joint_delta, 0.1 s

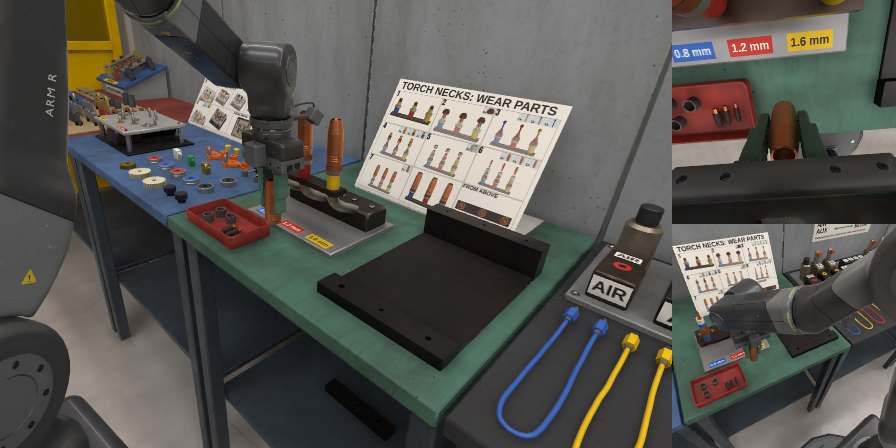R joints -24 32 85 0 62 31, 531 134 93, 0 0 -100, -13 -99 0, 28. Torso joints 413. Base. Camera 56 -346 390, 73 52 -45, 60 -80 5

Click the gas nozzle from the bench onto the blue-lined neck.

R490495415500591510490 B500500500
